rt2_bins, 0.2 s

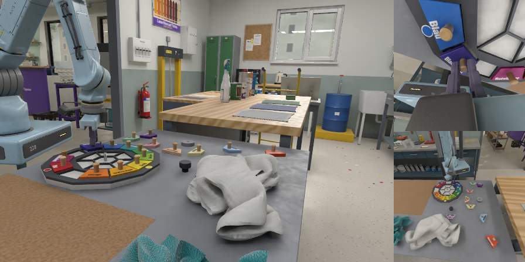R 396 -67 52, -7 8 -99, 22 -97 -10, 14. Base. Camera 734 -825 268, -2 97 -23, 100 3 3

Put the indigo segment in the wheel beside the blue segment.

0 128 127 127 128 128 128 219 128 128 128
